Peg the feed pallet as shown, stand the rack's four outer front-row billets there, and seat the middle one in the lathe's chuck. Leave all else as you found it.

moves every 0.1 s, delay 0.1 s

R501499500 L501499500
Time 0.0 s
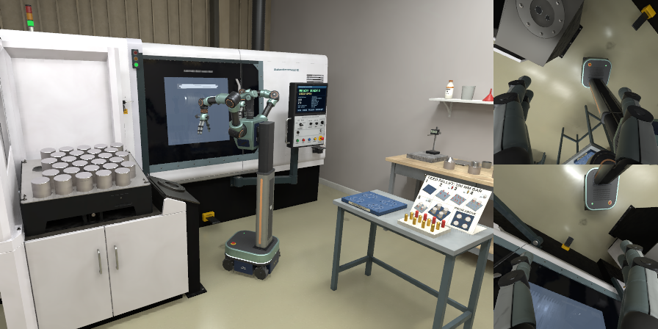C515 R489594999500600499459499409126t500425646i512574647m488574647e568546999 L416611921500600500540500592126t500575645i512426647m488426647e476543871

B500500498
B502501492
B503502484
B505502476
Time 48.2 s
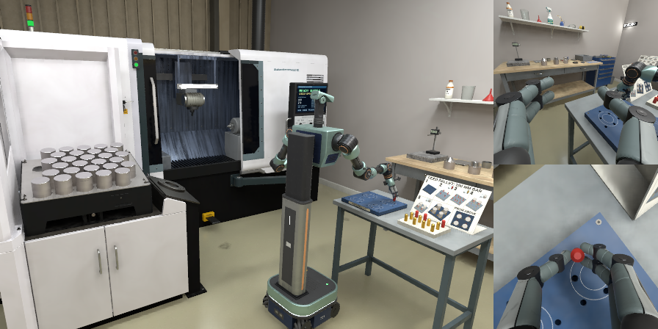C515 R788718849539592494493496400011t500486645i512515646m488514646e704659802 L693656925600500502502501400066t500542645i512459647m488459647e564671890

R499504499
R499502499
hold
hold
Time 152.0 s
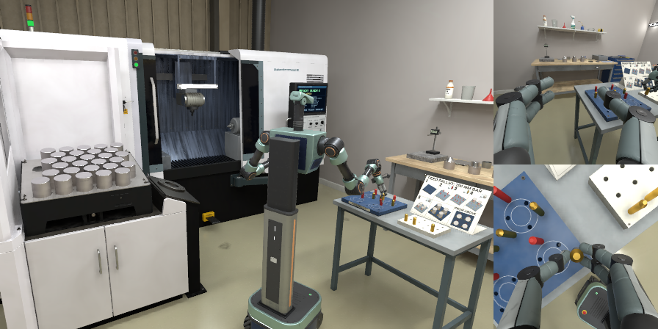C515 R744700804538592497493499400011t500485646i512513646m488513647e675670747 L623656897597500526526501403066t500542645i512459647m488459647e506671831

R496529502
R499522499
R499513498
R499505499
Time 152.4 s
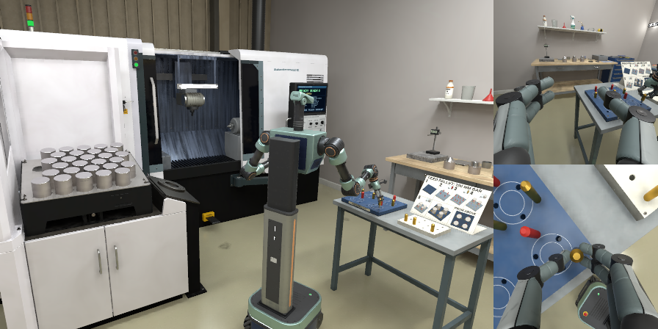C515 R742711806538592496493499400011t500485646i512513646m488513647e670672749 L623655897597500526526501403066t500542645i512459647m488459647e506671831

hold
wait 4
R500498499
hold
hold
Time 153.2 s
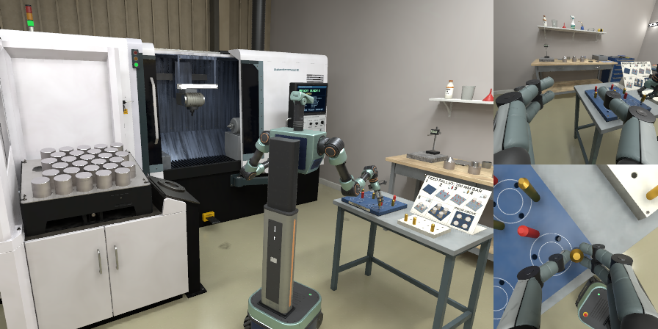C515 R742712806538592497493499400011t500485646i512513646m488513647e669672749 L623655897597500526526501403066t500542645i512459647m488459647e506671831

hold
R500500498500500501500
R500502498499500502500
R500504498499500502500
R499505498499500502500
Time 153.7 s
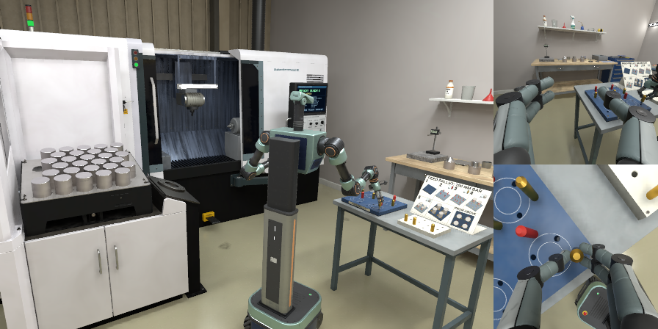C515 R742712805536593496493498400011t500485646i512513646m488513647e670672749 L623655897597500526526501403066t500542645i512459647m488459647e506671831

R499505498
R499504499
R499504499
R499505499
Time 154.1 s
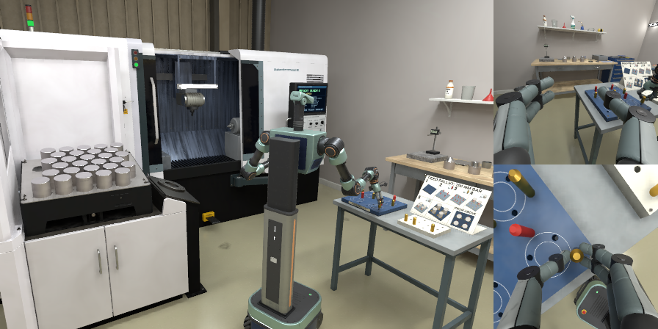C515 R742715805535594495493497400011t500485646i512513646m488513647e670672749 L623655897597500526526501403066t500542645i512459647m488459647e506671831

R499505499
R499505499
R499504499
R499504499
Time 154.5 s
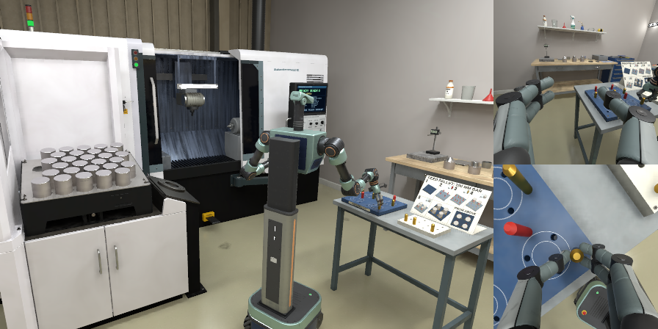C515 R742717805535594495493497400011t500485646i512513646m488513647e670672749 L623655897597500526526501403066t500542645i512459647m488459647e506671831

R499504499
R499504499
R499502498
R499501498
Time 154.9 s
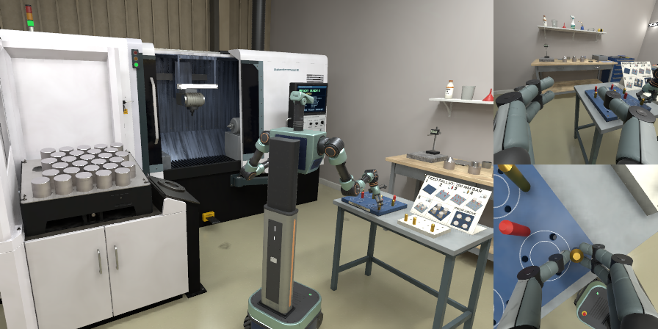C515 R742719805535593495493498400011t500485646i512513646m488513647e669672749 L623655897597500526526501403066t500542645i512459647m488459647e506671831

R500499499
R500499499
hold
hold
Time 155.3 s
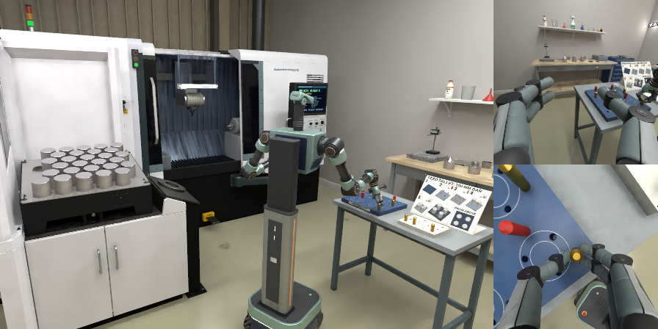C515 R742719805535593495493498400011t500485646i512513646m488512647e669672749 L623656897597500526526501403066t500542645i512459647m488459647e506671831

hold
hold
Rt500507497i500495498m500495498
Rt500502499i500498499m500498499
Rt500499500i500501500m500501500
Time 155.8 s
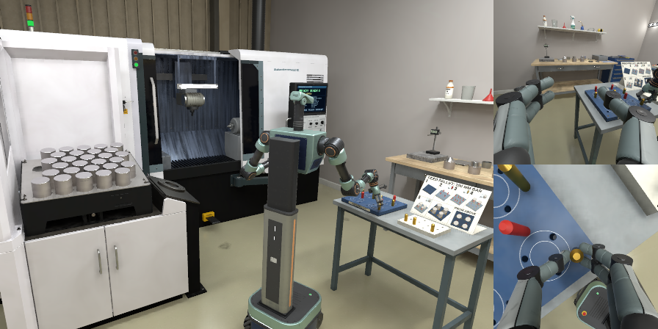C515 R742719805535593495493498400011t500485646i512513646m488513647e669672749 L623655897597500526526501403066t500542645i512459647m488459647e506671831

Rt500498500i500502500m500502500
Rt500497500i500504500m500504500
Rt500496500i500504500m500505500
Rt500488500i500512500m500513500
R499499499t500490500m500511500
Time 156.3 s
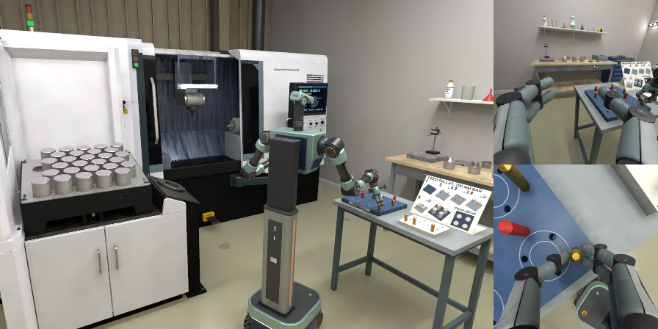C515 R742719805535593495493497400017t500482646i512516646m488515647e669672749 L623655897597500526526501403066t500542645i512459647m488459647e506671831

Rt500493500
hold
hold
hold
R500497499
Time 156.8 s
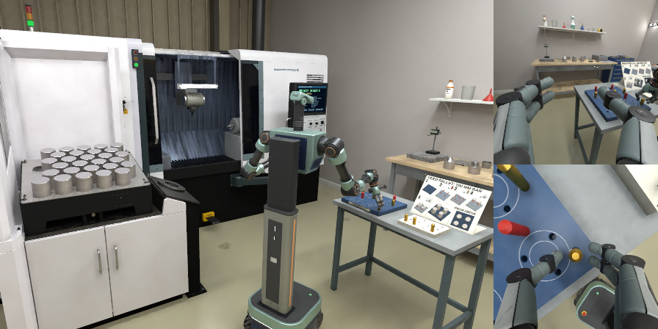C515 R742719805535593495493497400039t500471646i512527646m488527647e669672749 L623655897597500526526501403066t500542645i512459647m488459647e506671831

R500486499
R501474497
R505466489500501500500
R512468477500503500500
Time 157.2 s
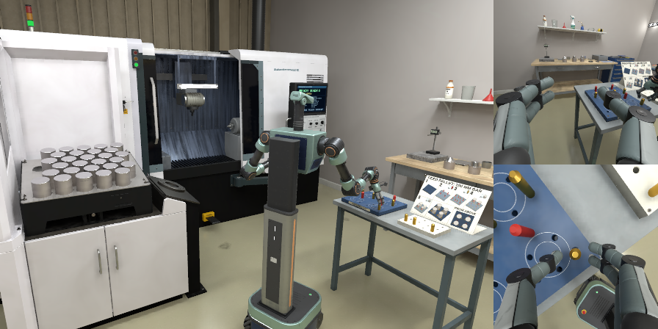C515 R742712804535593495493498400039t500471646i512527646m488527647e670672749 L623655897597500526526501403066t500542645i512459647m488459647e506671831

R523479461500506499500
R532492447500508498500
R538499439500509498500
R539499438500509498500
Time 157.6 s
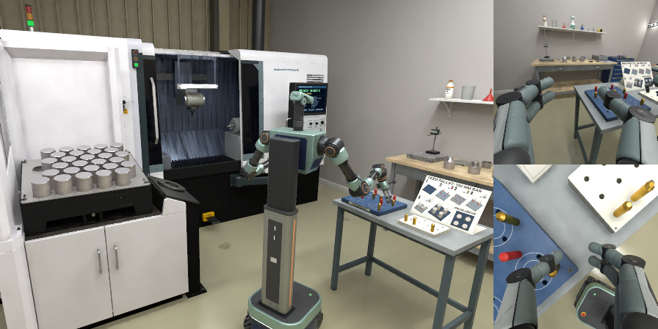C515 R752705788537593492484498401039t500471646i512527646m488527647e678668737 L623655897597500526526501403066t500542645i512459647m488459647e506671831

R539498440500509498500
R537498441500509498500
R536498441500509498500
R536498440500509497500
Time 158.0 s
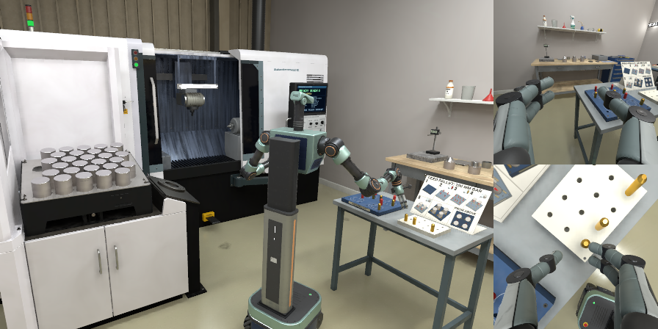C515 R768706763537592487472498404039t500471646i512527646m488527647e688659719 L623655897597500526526501403066t500542645i512459647m488459647e506671831

R535499440500509497500
R534499441499509498500
R533499442499509498500
R532500445500508498500
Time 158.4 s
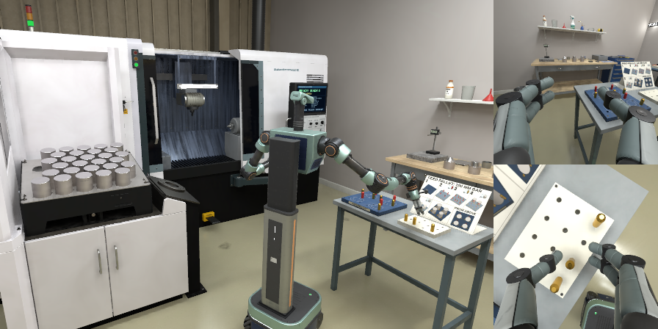C515 R783705739538591482460498408039t500471646i512527646m488527647e693649708 L623655897597500526526501403066t500542645i512459647m488459647e506671831

R525508456500507498500
R516518470500505498500
R507526485
R502528495
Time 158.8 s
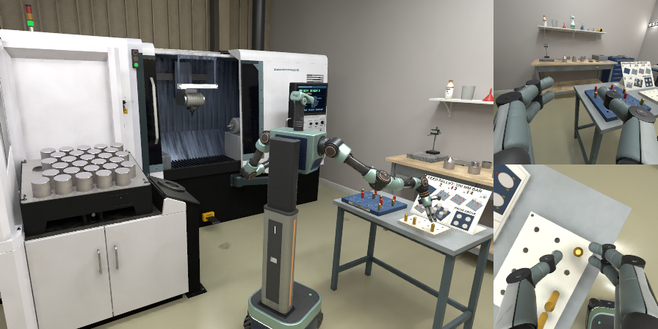C515 R793711722538590479452500412039t500471646i512527646m488527647e697645709 L623655897597500526526501403066t500542645i512459647m488459647e506671831

R499523501
R498518501
R498509500
hold
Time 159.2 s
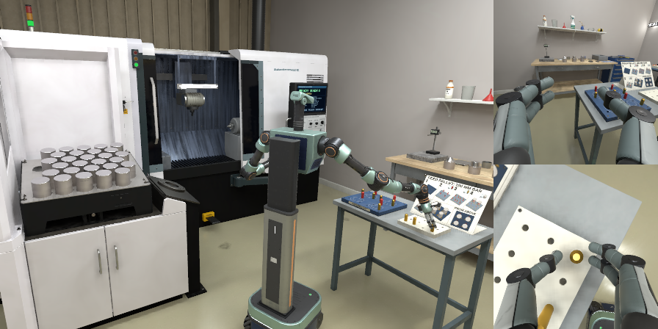C515 R793720722538590479452500412039t500471646i512527646m488527647e697648714 L623655897597500526526501403066t500542645i512459647m488459647e506671831

hold
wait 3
R498498501
hold
hold
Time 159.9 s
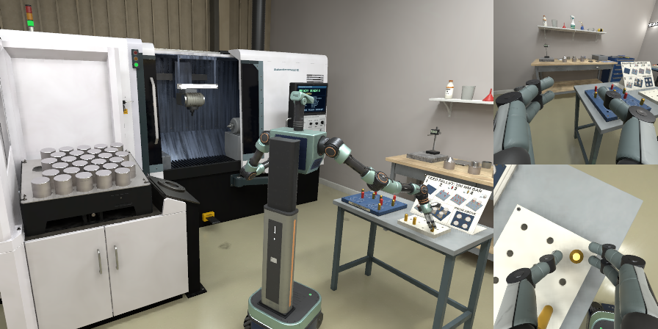C515 R793720722539590479452500412039t500471646i512527646m488527647e696648715 L623655897597500526526501403066t500542645i512459647m488459647e506671831

hold
Rt500506500i500495500m500495500
hold
Rt500506499m500495500
Rt500506500i500495500m500495500
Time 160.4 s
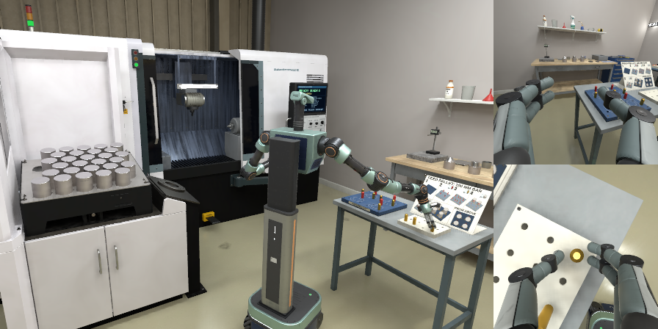C515 R793720722539590479452500412032t500475646i512524646m488524647e696648715 L623655897597500526526501403066t500542645i512459647m488459647e506671831

Rt500506500i500496500m500495500
Rt500505500i500496500m500495500
Rt500506500i500496500m500495500
Rt500506500i500496500m500495500
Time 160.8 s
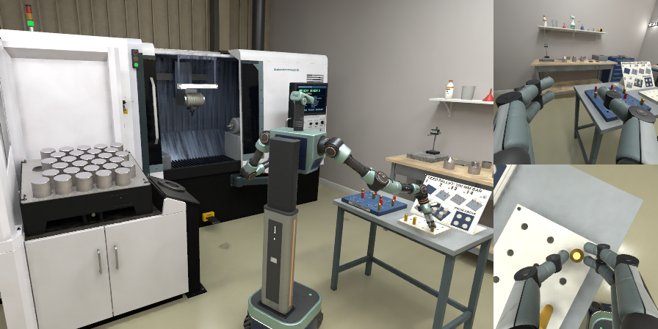C515 R793720722539590479452500412020t500482646i512519646m488519647e696648715 L623655897597500526526501403066t500542645i512459647m488459647e506671831

Rt500505500i500496500m500495500
Rt500499500i500496501m500499500
Rt500499499i500498500
Rt500506498m500496499
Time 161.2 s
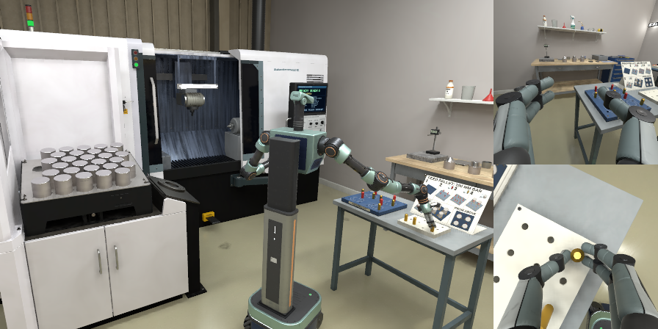C515 R793720722539590479452500412014t500485646i512516647m488516647e696648715 L623655897597500526526501403066t500542645i512459647m488459647e506671831

Rt500510497i500497498m500494498
Rt500512496i500495498m500492497
Ri500494497
hold
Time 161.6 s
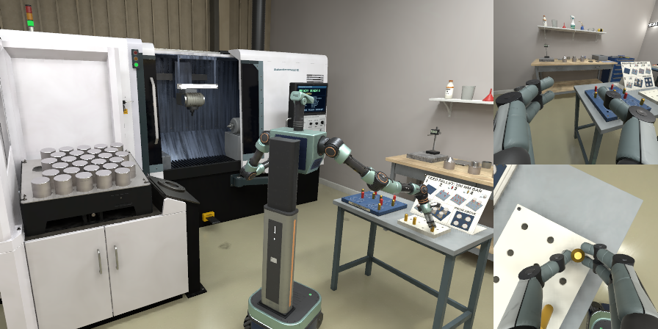C515 R793720722539590479452500412012t500487646i512515647m488515647e696648715 L623655897597500526526501403066t500542645i512459647m488459647e506671831

R499494499m500492497
R499485499
R499472499
R499459499
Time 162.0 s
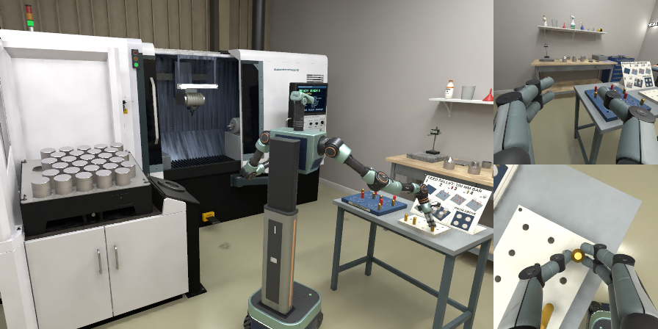C515 R793718722538590479452500412011t500487646i512515646m488515647e696648713 L623655897597500526526501403066t500542645i512459647m488459647e506671831

R494453507
R485453522500499500500
R474465540500498501500
R466482552500498501500
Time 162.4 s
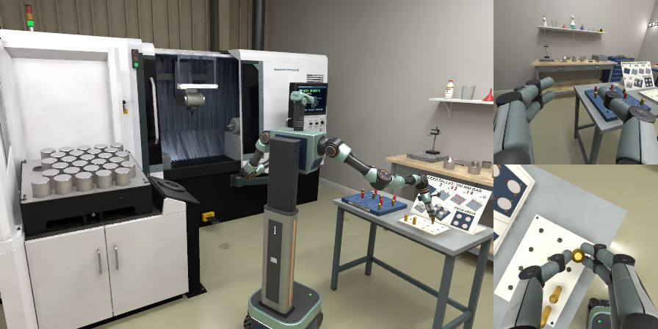C515 R791701726539590479452500412011t500487646i512515646m488515647e697643705 L623655897597500526526501403066t500542645i512459647m488459647e506671831

R460494562501497502500
R460499565501497502500
R462498564501497501500
R461496565500497501500
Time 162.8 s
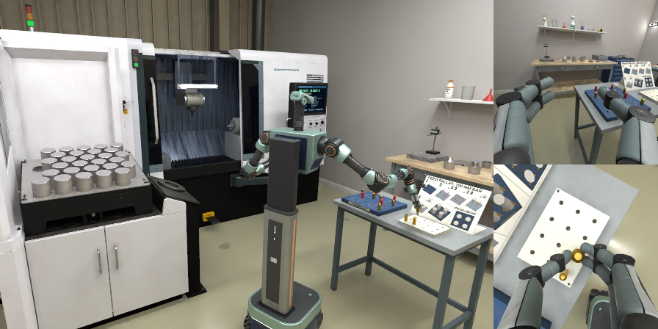C515 R777697749538590481456499410011t500487646i512515646m488515647e694650710 L623655897597500526526501403066t500542645i512459647m488459647e506671831

R460495562500497501500
R459496561501497501500
R458498559501497501500
R459499559
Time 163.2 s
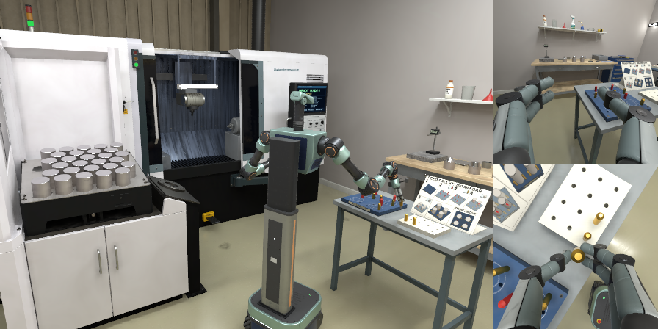C515 R761696775538591483460500409011t500487646i512515646m488515647e687662728 L623655897597500526526501403066t500542645i512459647m488459647e506671831

R460500559500497501500
R461500559500497502500
R461500559500497502500
R462500561501497501500
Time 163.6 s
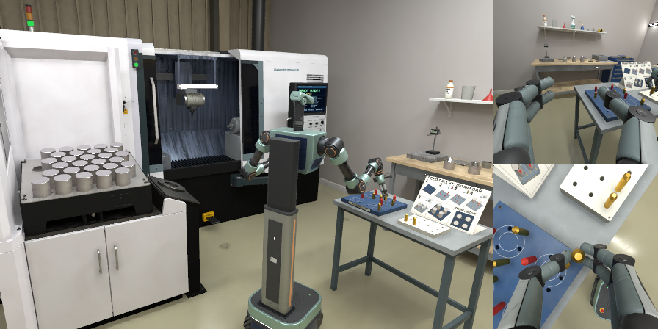C515 R745697799537592485463499407011t500487646i512515646m488515647e675668751 L623655897597500526526501403066t500542645i512459647m488459647e506671831

R465504556501497501500
R468509550
R477519536501498500500
R487531519
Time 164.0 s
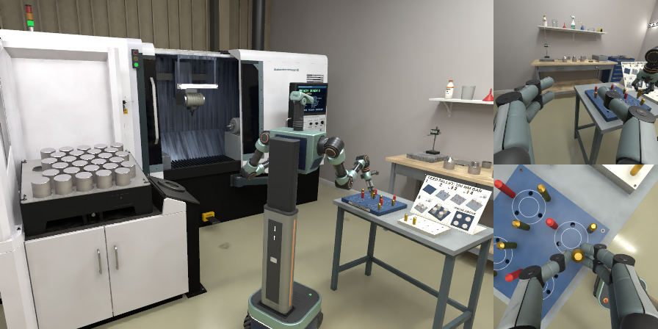C515 R731699823536592486466499406011t500487646i512515646m488515647e663667771 L623656897597500526526501403066t500542645i512459647m488459647e506671831

R496533505
R500526499
R500514498
hold
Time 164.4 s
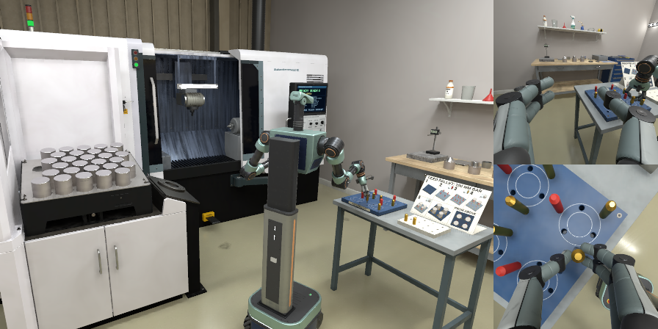C515 R727711828536592487468499405011t500487646i512515646m488515647e659667773 L623655897597500526526501403066t500542645i512459647m488459647e506671831

R499500499
hold
hold
hold
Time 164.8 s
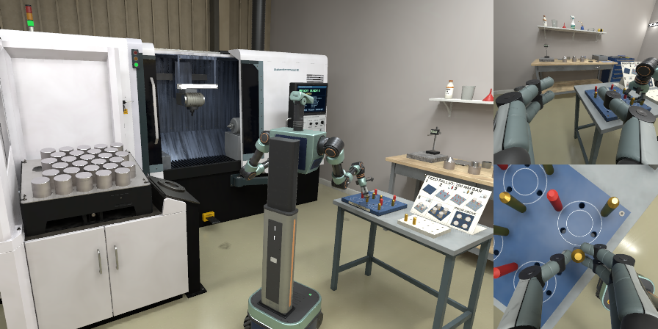C515 R727712828536592487468500405011t500487646i512515646m488515647e659667772 L623656897597500526526501403066t500542645i512459647m488459647e506671831

hold
R501499497
hold
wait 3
R501499501499500502500
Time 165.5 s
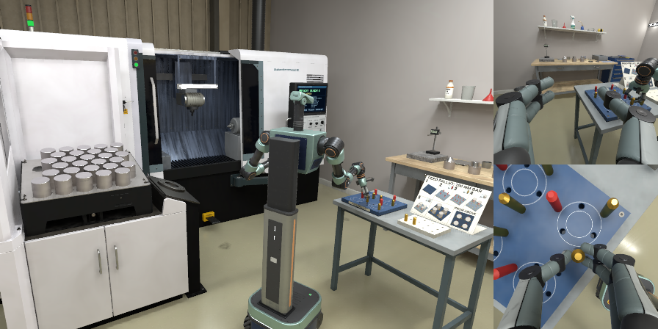C515 R728713828536592487468500405011t500487646i512515646m488515647e659667772 L623655897597500526526501403066t500542645i512459647m488459647e506671831

R503500503498500504500
R504501502
R502502500500500502500
R500503499
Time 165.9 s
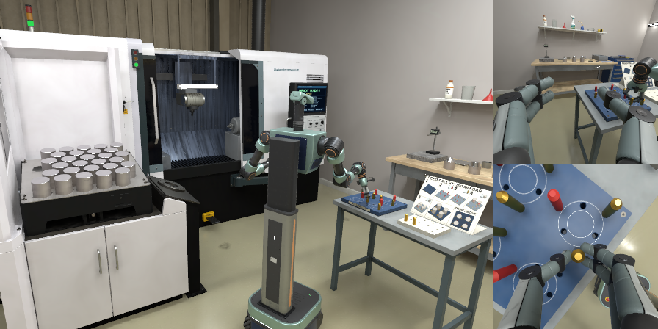C515 R729713829533593486468497405011t500487646i512515646m488515647e662665774 L623656897597500526526501403066t500542645i512459647m488459647e506671831

R500503499
R499504499
R499504499
R499504499
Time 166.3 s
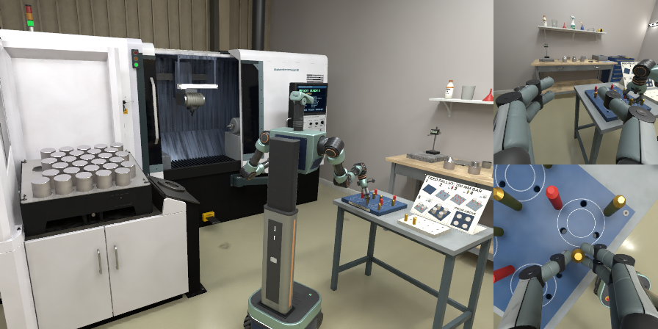C515 R729715829532594486468497405011t500487646i512515646m488515647e662665774 L623655897597500526526501403066t500542645i512459647m488459647e506671831

R500504498
R500504498
R499504499
R499504499
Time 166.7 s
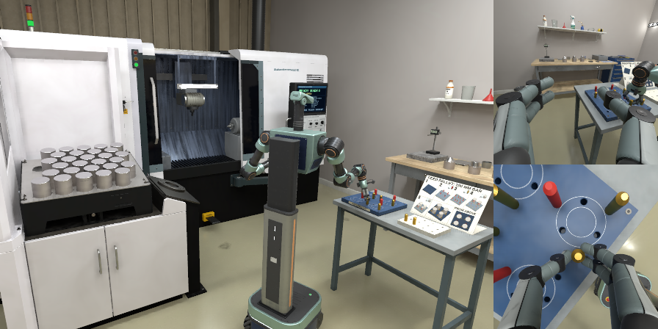C515 R729718828532594486468497405011t500487646i512515646m488515647e662665773 L623656897597500526526501403066t500542645i512459647m488459647e506671831

R499504499
hold
hold
hold
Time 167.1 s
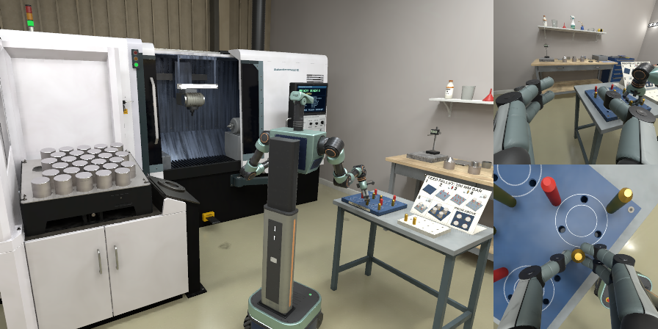C515 R729719829532594486468497405011t500487645i512515646m488515647e662665773 L623655897597500526526501403066t500542645i512459647m488459647e506671831

Rt500506498i500496499m500493498
Rt500502499i500499499m500498499
Rt500499500i500501500m500501500
R500500499t500498500i500502500m500502500
Rt500497500i500503500m500503500
Rt500496500i500504500m500504500
Rt500487500i500512500m500513500
Ri500510501m500509500
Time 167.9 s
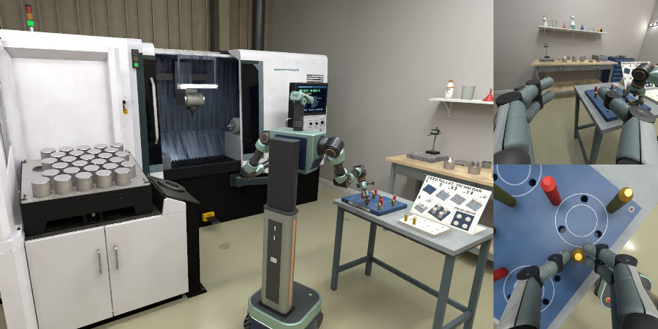C515 R729719829532594486468497405018t500483646i512518646m488518647e662665773 L623655897597500526526501403066t500542645i512459647m488459647e506671831

Ri500506501
hold
hold
hold
R499497499
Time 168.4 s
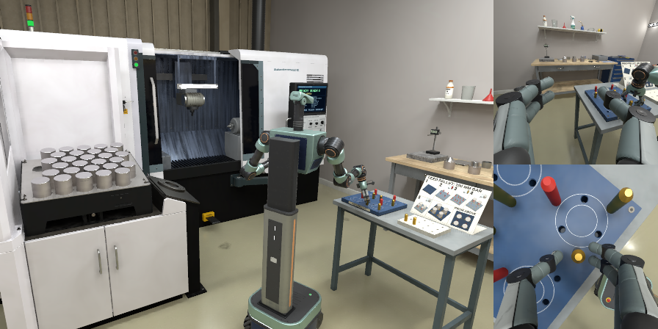C515 R729719829532594486468497405038t500472646i512527647m488527647e662665773 L623655897597500526526501403066t500542645i512459647m488459647e506671831

R499486498
R500473496500499500500
R506466489500494500500
R512467479500488499500
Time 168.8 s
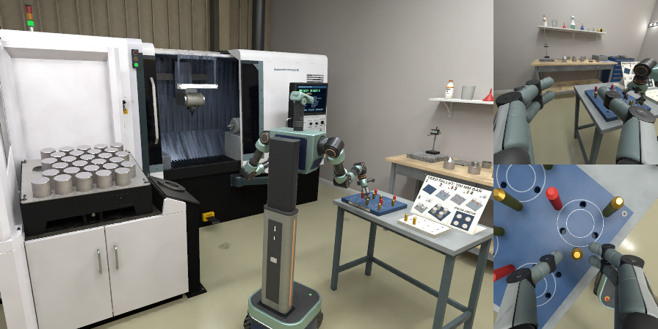C515 R729712828532594487469497405038t500472646i512527647m488527647e662665773 L623656897597500526526501403066t500542645i512459647m488459647e506671831

R520479464501480499500
R527491452501474499500
R530499446501470499500
R531499446502469499500
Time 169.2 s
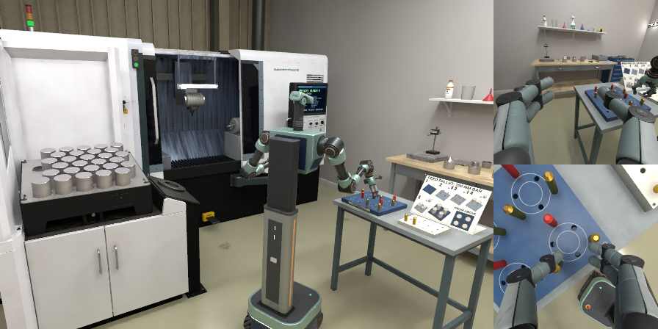C515 R738705813536593498499498400038t500472646i512527647m488527647e667670759 L623656897597500526526501403066t500542645i512459647m488459647e506671831

R530499448502469499500
R531500448502469499500
R530500448502469499500
R530500447502469499500
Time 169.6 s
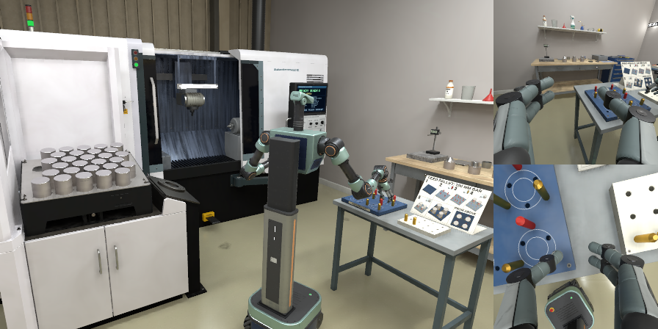C515 R751706792535592516542500409038t500472646i512527647m488527647e679668727 L623655897597500526526501403066t500542645i512459647m488459647e506671831

R529499448502469499500
R529498447502469499500
R527498451502470499500
R527498453502471499500
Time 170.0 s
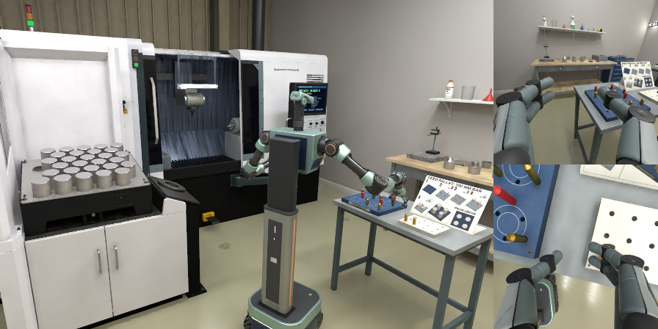C515 R763706771526591531576501435038t500472646i512527647m488527647e690650701 L623655897597500526526501403066t500542645i512459647m488459647e506671831

R528498454502472498500
R527498454502473498500
R523504460501476499500
R518514467501480499500
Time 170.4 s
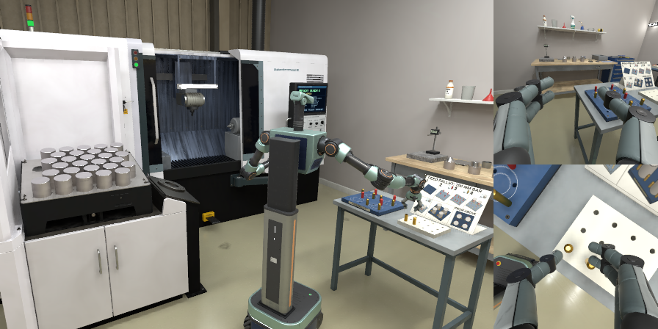C515 R775705752513590541595500469038t500472646i512527647m488527647e695640697 L623655897597500526526501403066t500542645i512459647m488459647e506671831

R509524482501487499500
R503529492
R499528498
R499522499
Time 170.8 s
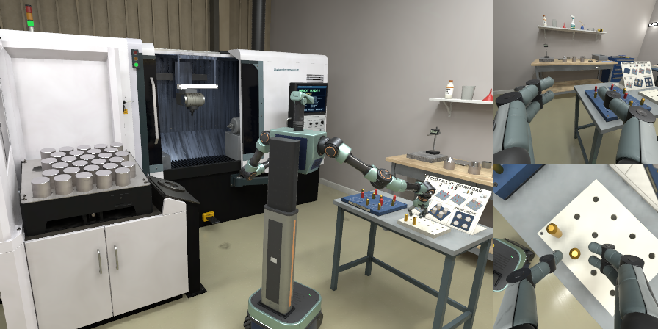C515 R779715746507589544599500484038t500472646i512527647m488527647e698643708 L623655897597500526526501403066t500542645i512459647m488459647e506671831

R499513499499500500500
R499505500
hold
hold
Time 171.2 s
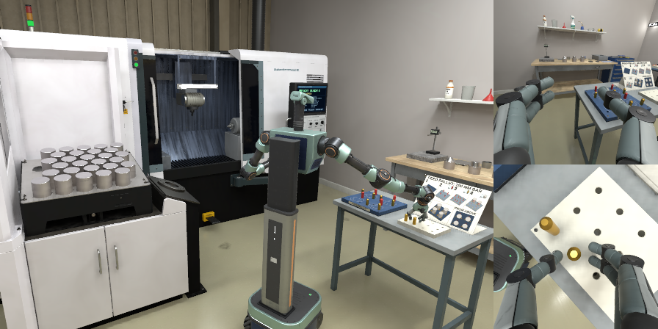C515 R779720746507590544599500484038t500472646i512527647m488527647e699644714 L623655897597500526526501403066t500542645i512459647m488459647e506671831

hold
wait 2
R498498501
hold
R498498500
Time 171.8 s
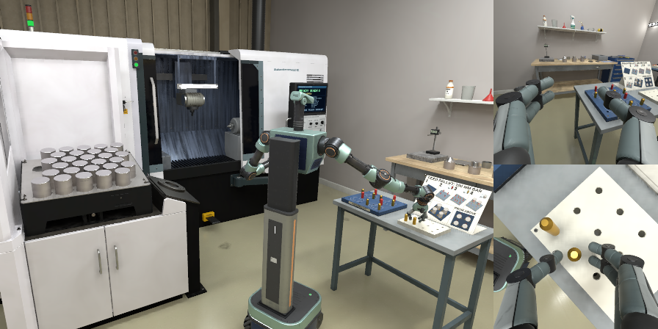C515 R779720746507590544599500484038t500472646i512527647m488527647e699644714 L623655897597500526526501403066t500542645i512459647m488459647e506671831

hold
hold
Rt500506500i500494500m500494500
hold
Rt500506500i500494500m500494500
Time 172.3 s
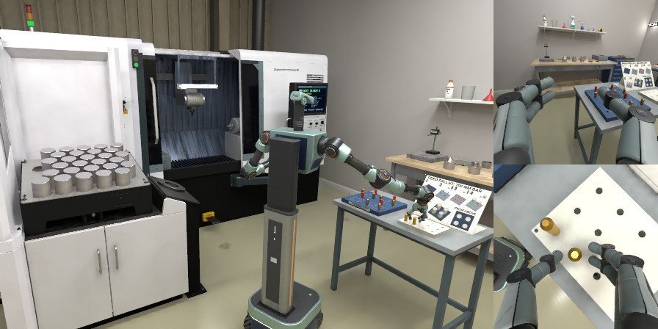C515 R779720746507590544599500484036t500473646i512526647m488526647e699644714 L623655897597500526526501403066t500542645i512459647m488459647e506671831

Rt500506500i500494500m500494500
Rt500506500i500494500m500494500
Rt500506500i500494500m500494500
Rt500506500i500494500m500494500
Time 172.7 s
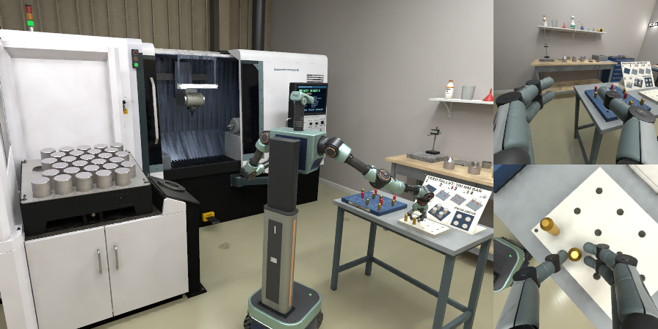C515 R779720746507590544599500484021t500481646i512518647m488519647e699644714 L623655897597500526526501403066t500542645i512459647m488459647e506671831

Rt500500499i500494500m500494500
Ri500498499m500494499
Rt500499499m500494499
Rt500503499i500497499m500498499
